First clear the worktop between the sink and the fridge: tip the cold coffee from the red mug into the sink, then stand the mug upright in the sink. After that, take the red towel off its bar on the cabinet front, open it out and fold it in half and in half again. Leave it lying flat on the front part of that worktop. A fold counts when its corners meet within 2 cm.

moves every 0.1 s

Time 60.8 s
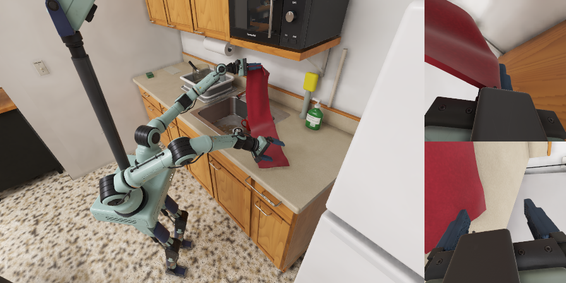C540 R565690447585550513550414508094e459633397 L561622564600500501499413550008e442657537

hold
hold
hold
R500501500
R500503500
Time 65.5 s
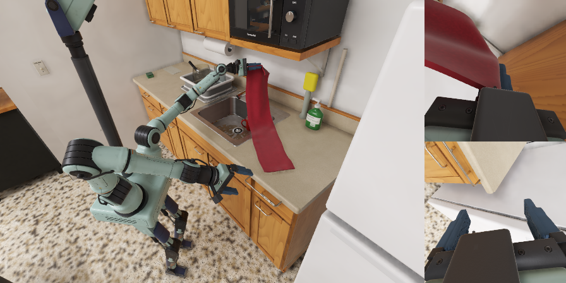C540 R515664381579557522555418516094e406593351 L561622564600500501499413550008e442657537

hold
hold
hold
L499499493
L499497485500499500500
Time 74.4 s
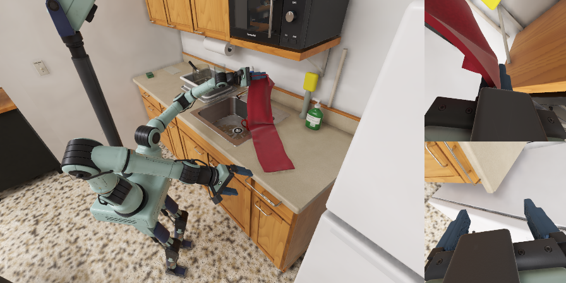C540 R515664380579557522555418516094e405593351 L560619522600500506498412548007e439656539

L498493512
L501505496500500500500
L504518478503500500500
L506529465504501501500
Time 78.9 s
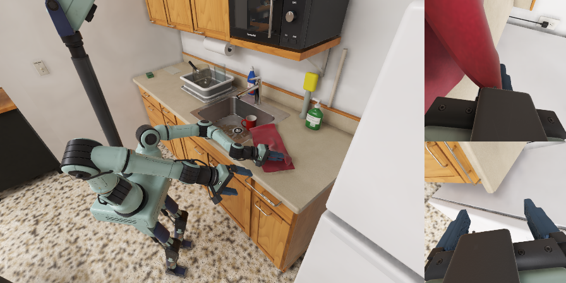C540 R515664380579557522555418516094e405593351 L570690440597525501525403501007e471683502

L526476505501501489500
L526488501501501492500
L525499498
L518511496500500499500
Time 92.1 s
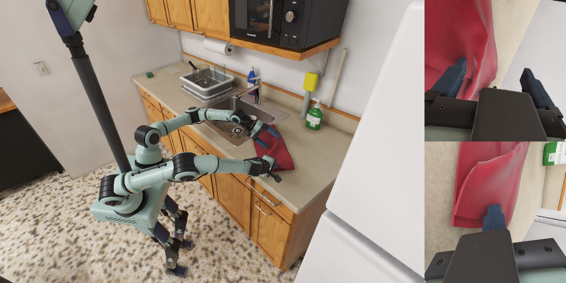C540 R562704439559557557541418539000e463639383 L565692470576553462547415477094e455675527

hold
L500502500
hold
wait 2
R500503500 L500502500
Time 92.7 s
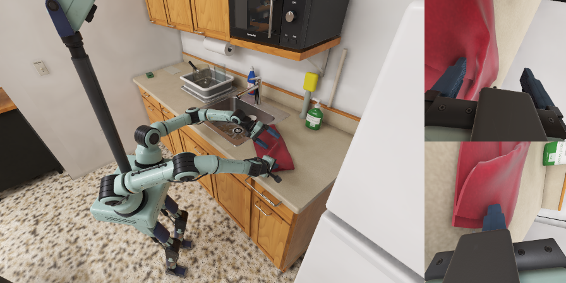C540 R562704439559557557541418539000e463639383 L565693470576553462547415477094e455675527

R500504500 L500504500
R500505500 L498505503500499500500
L496503505
L493502510500498500500
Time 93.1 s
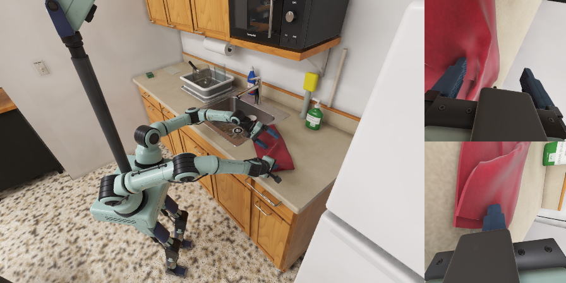C540 R562704439559557557541418539000e463640382 L564694471576553463547415477093e454676527

L490502513500497500500
L489502516e487503510
R500503500 L488501517500497501500e487503510
L488501517500497501500
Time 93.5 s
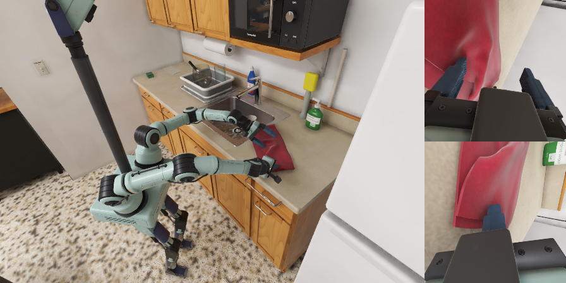C540 R562704439559557557541418539000e463640382 L561694475578552464547415478093e450676531

L488501517500496501500
L489502514
L492502512
L495502508501499500500
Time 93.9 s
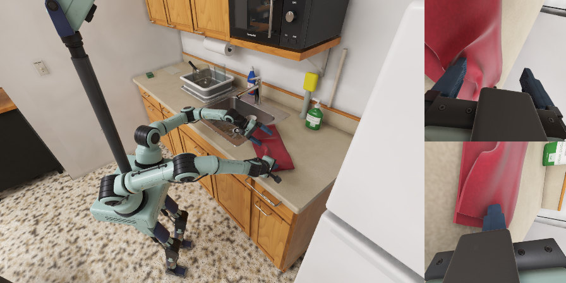C540 R562704439559557557541418539000e463640382 L557694480578552467548415480093e446677534

hold
hold
hold
L500501505500499500500
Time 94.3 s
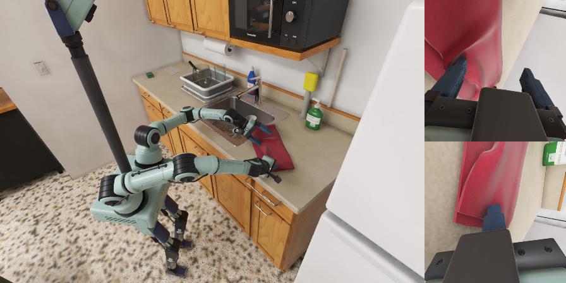C540 R562704439559557557541418539000e463640382 L557694480579552467548415480093e445677534

L499501509500498500500
L499500516500496498500
L499500522499494497500
L499499527499493496500e487509506
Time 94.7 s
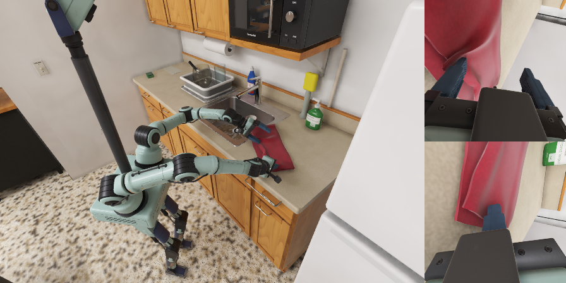C540 R562704439559557557541418539000e463640382 L556694484581550470547414483093e443677536

L500499530499493496500e486510506
L500499532500492495500
L501499534500492495500
L501500537500492495500
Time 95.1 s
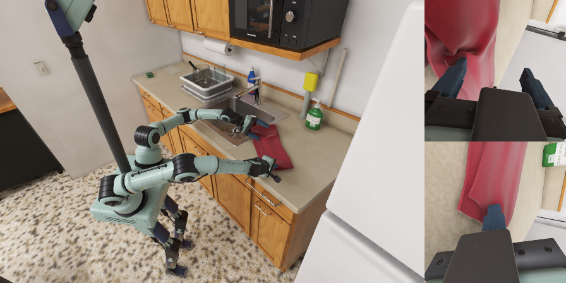C540 R562704439559556558541417539000e463640383 L556693493586545475544411488093e439681538

L502500538500492496500
L501501537500492497500e488508504
L501501535501493498500
L501501535501493499500
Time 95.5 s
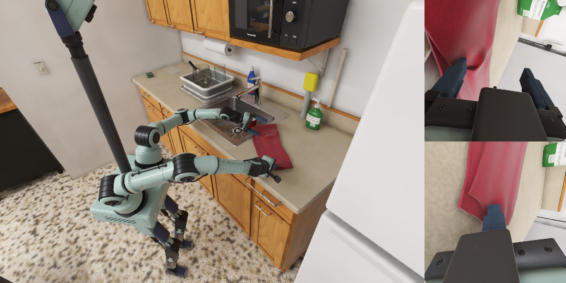C540 R562704439559557558541418539000e463640382 L557692505589541482540409493094e435683539

L501501535501494499500
L501499533501494500500
L500497532501494500500e495497503
R501503498499501500500 L497490528501494501500
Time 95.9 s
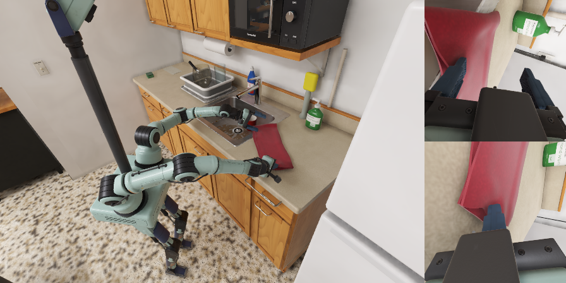C540 R562704439559557558541418539000e463640382 L557692516591541489541409495094e433681541

L493483522500494501500
L488477517500493501500
L482476514500493501500
L473483516501493502500e479492509
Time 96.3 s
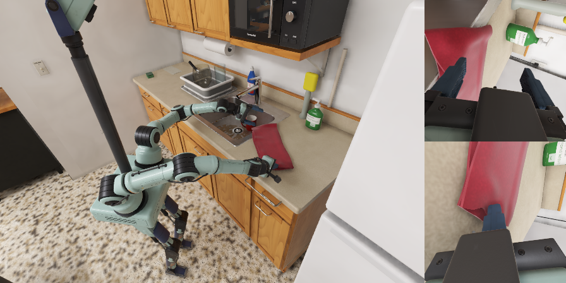C540 R562704439559557557541418539000e463640382 L553685522591542496542409499094e430678543

L465491517500493502500e471497511
L460499518500493502500e464501510
L459503518500493502500e463501509
L465503515500494502500e468500507
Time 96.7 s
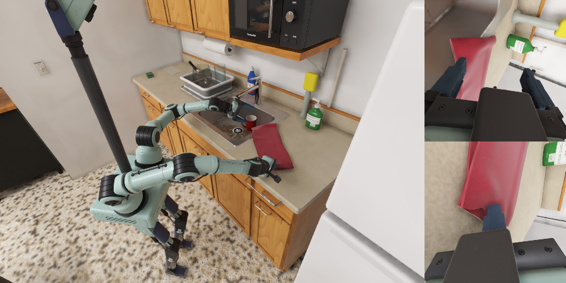C540 R562704439559557557541418539000e463640382 L540684528590544503544410502094e419677546

L474503511500496502500e477502504
L485502506
hold
hold
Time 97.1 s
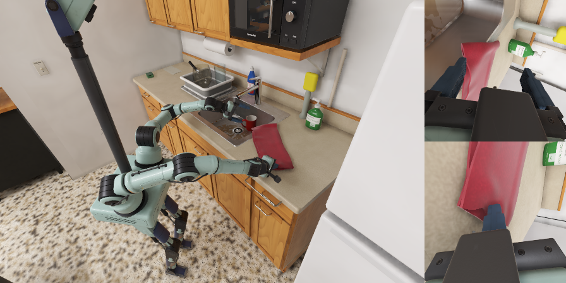C540 R562704439559557557541418539000e463640382 L535684531589545505545411503094e413677547

hold
hold
R499498499 L500500501
R498492498499500501510
R495482498499500500507
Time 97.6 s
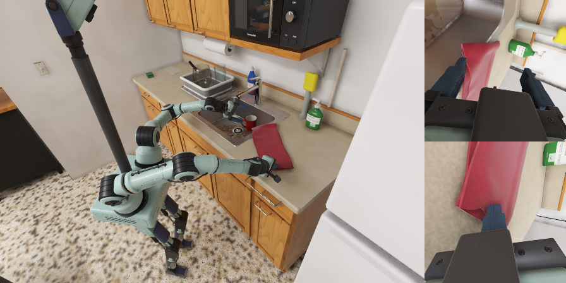C540 R562703439559557557541418539009e463639382 L535684531589545505545411503094e413677548

R491472496500501500521 L500500500
R485465490500502500500
R479460480500505500529
R471462466500508500500
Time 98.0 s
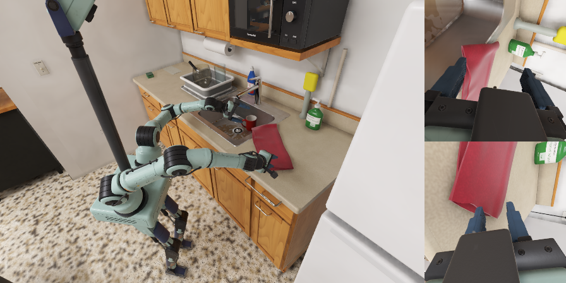C540 R556692435561557555542418538038e458628380 L535684531589545505545411503094e413677548

R464465454500511500518
R458468443500513501500
R455469437500514501517
R453470434500515501500
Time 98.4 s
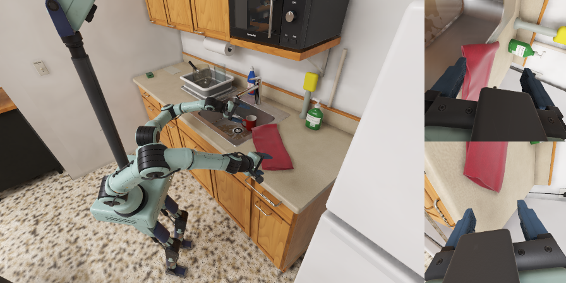C540 R543681417569557545548418531073e445612365 L535684531589545505545411503094e413677548

R453471433500515500518
R452471433500515500500
R453472434499515500503
R455473438499515500500
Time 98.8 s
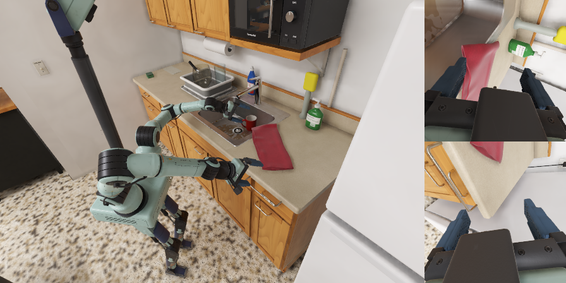C540 R526671395576557532552418523094e425602350 L535684531589545505545411503094e413677548

R460476445500514501500
R468481456500511501500
R478487468500507501500
R487493482500504500500
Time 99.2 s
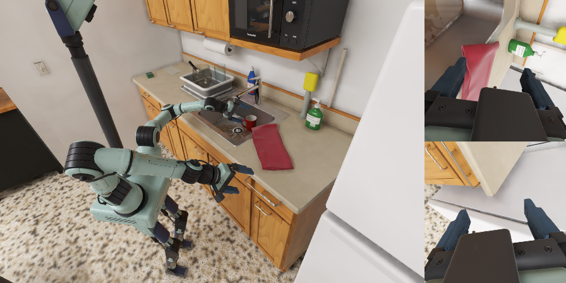C540 R516664381579557523555418516094e407594350 L535684531589545505545411503094e413677548

hold
R498500497
hold
hold
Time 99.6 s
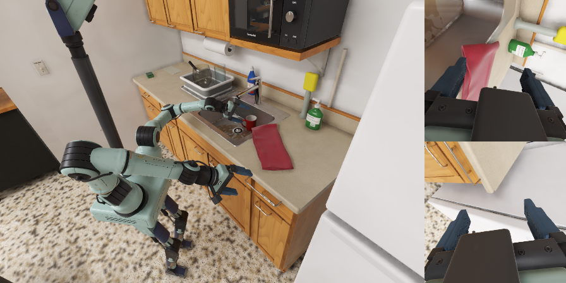C540 R515664380579557522555418516094e405594350 L535684531589545505545411503094e413677548

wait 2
L503505501
L507511503500501500500
L513521506500502500500
L518528509500503500500
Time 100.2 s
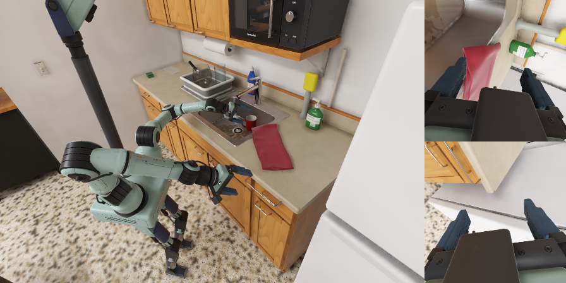C540 R515664380579557522555418516094e405594350 L537687532589545505545411503094e414679547

L522535511500503500500e512515495
L524538513500504500500e516518493
L525540513500504500500
L525540513500504500500
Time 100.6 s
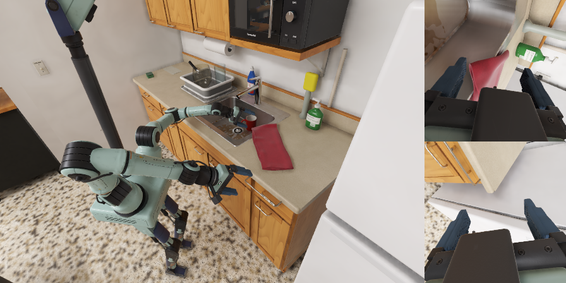C540 R515664380579557522555418516094e405594350 L545699535589545501545411501094e419684545

L524538510500504500500
L522534507500503500500
L518525498
L515517489500502500500e515511492
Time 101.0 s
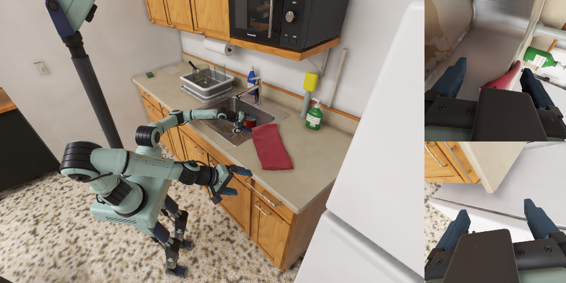C540 R515664380579557522555418516094e405594350 L552711538589545497545411499094e425686542

L512509482500501500500
L512504479
L513500483
L515498489
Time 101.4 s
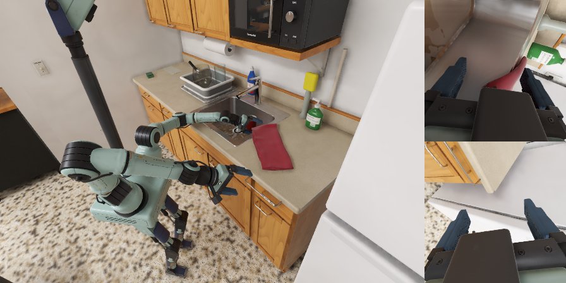C540 R515664380579557522555418516094e405594350 L556713531589545496545411499094e429689540

L514498496
L511498499500500500472
L507497500
L503496500500500499460
